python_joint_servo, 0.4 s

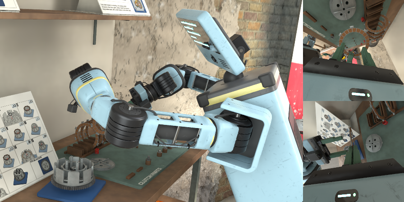R joints 124 20 -86 118 -132 64 -49, 500 84 203, 63 55 -55, -6 -67 -74, 2. L joints 124 47 -83 90 -54 75 95, 536 149 205, -5 -65 -76, 79 -49 37, 51. Torso joints 407. Base. Camera -59 1377 602, 31 -92 -24, -94 -34 9
right.servo_j([2.164, 0.351, -1.507, 2.057, -2.301, 1.123, -0.863])
right.gripper.move(0.002)
left.servo_j([2.170, 0.813, -1.457, 1.574, -0.937, 1.315, 1.660])
left.gripper.move(0.051)
torso.move(0.407)
base.move(0.000, 0.000, 0.000)

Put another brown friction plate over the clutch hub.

right.servo_j([2.160, 0.353, -1.506, 2.060, -2.303, 1.119, -0.862])
right.gripper.move(0.000)
left.servo_j([2.147, 0.796, -1.447, 1.576, -0.927, 1.293, 1.637])
left.gripper.move(0.050)
